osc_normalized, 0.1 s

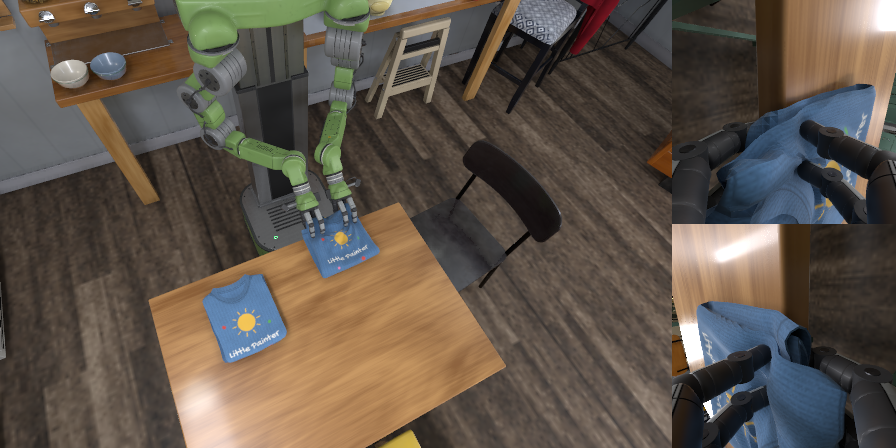R 449 -53 4, 76 1 -64, -64 0 -76, 9, tips 18 -16 144, 18 9 141, -18 9 142, -18 -14 143. L 451 73 2, 77 0 -64, 64 0 77, 19, tips 19 19 144, 18 -16 143, -18 -15 143, -18 19 144. Base. Camera 1042 -340 1205, -43 26 -86, 43 90 6

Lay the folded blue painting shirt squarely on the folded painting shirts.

[-0.004, -0.001, 0.003, 0.005, -0.019, 0.000, 0.82, 0.000, -0.023, 0.010, 0.000, 0.034, 0.013, 0.000, 0.034, 0.015, 0.000, -0.032, 0.013, -0.004, 0.000, 0.003, 0.000, -0.015, 0.001, 0.91, 0.000, 0.002, 0.009, 0.000, -0.011, 0.012, 0.000, -0.011, 0.012, 0.000, 0.011, 0.011, 0.000, 0.000, 0.000]
